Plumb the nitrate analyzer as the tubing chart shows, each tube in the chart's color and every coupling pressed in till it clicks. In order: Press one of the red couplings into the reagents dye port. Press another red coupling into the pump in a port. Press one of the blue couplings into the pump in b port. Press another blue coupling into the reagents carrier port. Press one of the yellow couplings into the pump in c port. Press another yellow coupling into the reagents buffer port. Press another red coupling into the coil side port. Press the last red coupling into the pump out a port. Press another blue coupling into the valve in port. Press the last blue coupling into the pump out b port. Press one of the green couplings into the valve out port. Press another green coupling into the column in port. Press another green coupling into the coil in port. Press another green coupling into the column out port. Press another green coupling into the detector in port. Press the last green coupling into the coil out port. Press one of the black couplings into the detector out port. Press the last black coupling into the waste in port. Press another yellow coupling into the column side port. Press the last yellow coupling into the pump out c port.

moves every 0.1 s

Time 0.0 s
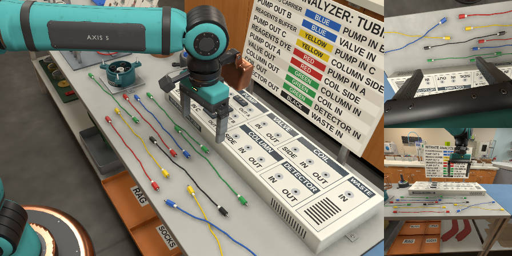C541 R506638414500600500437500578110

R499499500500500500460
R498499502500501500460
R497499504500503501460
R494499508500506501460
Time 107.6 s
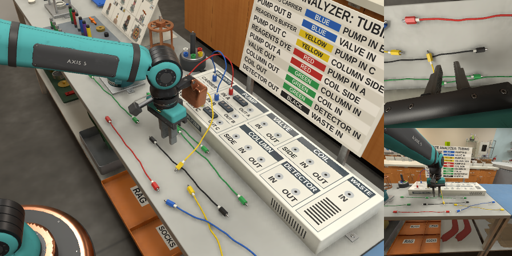C541 R485674442502600501433501574024

R517508477493496508500
R517512479495497506500
R515516481496498503500
R510520485498499501500
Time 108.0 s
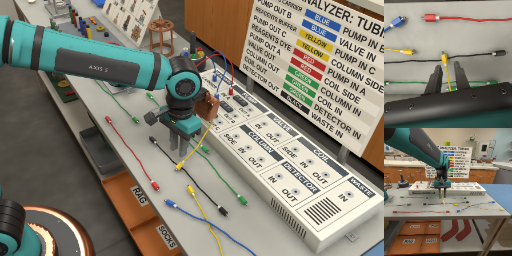C541 R492679434495600495430500571024

R505523491
R501522495
R499519498
R498514499
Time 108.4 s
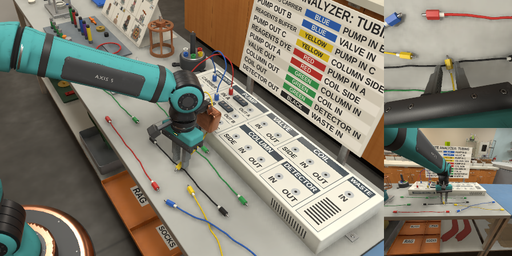C541 R493687432495600494430500571024

R498509500
R498505500
hold
hold
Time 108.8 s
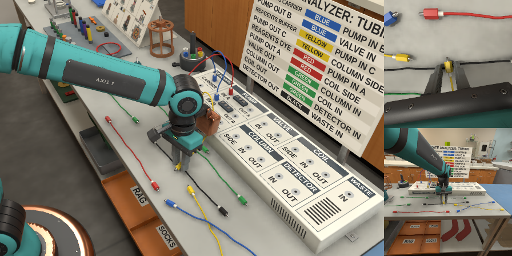C541 R492690432495600494430501571024

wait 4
R499499501
hold
hold
hold
R498498500500500500475
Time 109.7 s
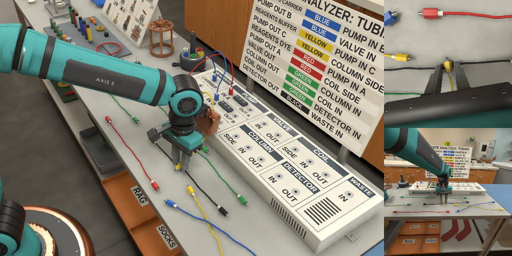C541 R492690432495600494430501571023

R497498501
hold
hold
hold
R499494500501501500500
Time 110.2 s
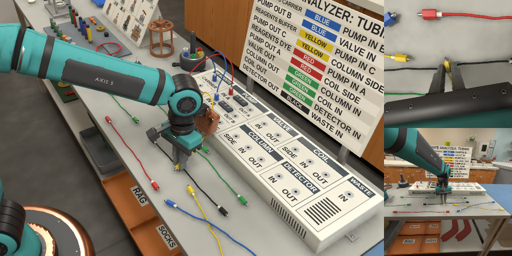C541 R492689433495600494430501571013

R499488501501502499500
R498480502502503498500
R497474503502505497500
R497468506504508495500
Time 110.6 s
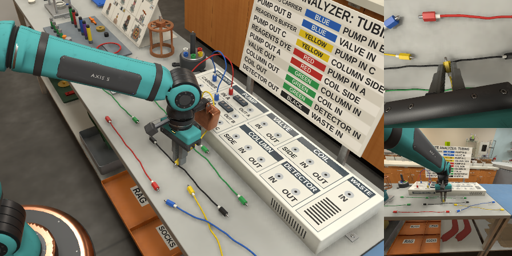C541 R492684433497600496432500574013

R498464509506511493500
R497466513507512491500
R496470517507513489500
R495476521507513487500
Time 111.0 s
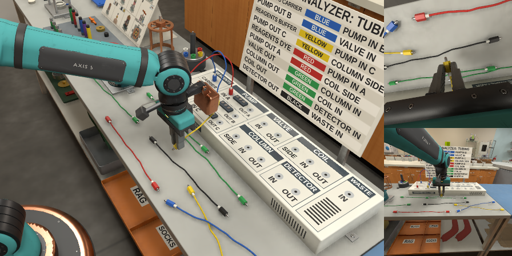C541 R491672437507600504444501583013

R494480523507514487500
R492483526507513487500
R491484527507513486500
R490485529507513486500
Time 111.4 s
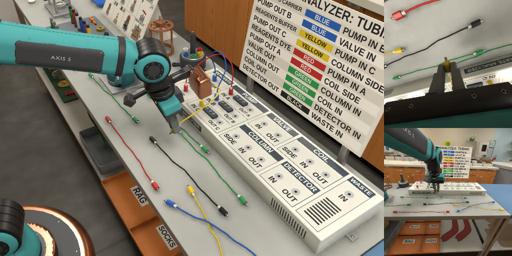C541 R489666447525597509459502591013

R490486530506513486500
R490487531505514486500
R491486532505514486500
R490484532504514486500
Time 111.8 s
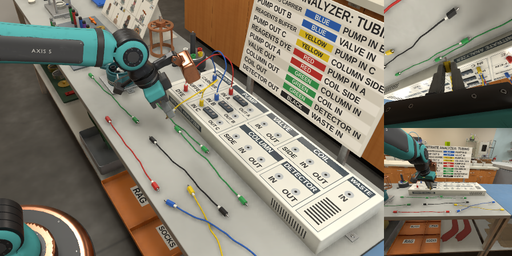C541 R485661458543590509477501597013

R490483533503514487500
R490483535502514487500
R491484536502515487500
R492485537501515487500
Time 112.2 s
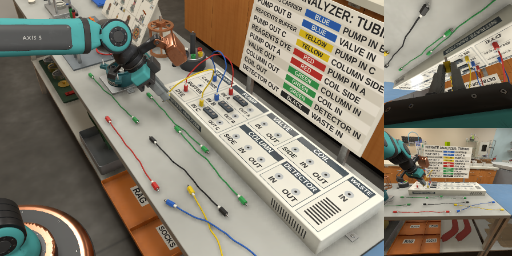C541 R482656471558581502495501600013

R493485538500515486500
R495485539499514486500
R498486539499514486500
R502488540499514486500
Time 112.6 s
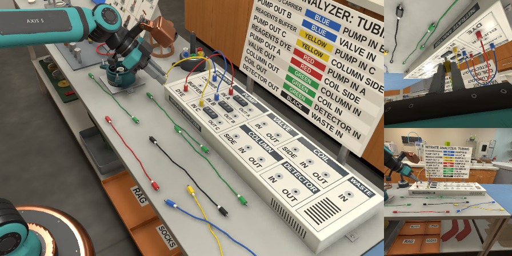C541 R480651485571570490514501599013

R507491542498513486500
R513494541497512487500
R518495540497511488500
R522496538497510489500
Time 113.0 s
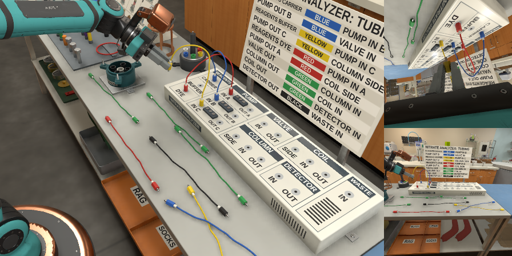C541 R484648500579557476529500596013

R524498536496509490500
R529502532496507491500
R534507526497505492500
R537515517498503493500
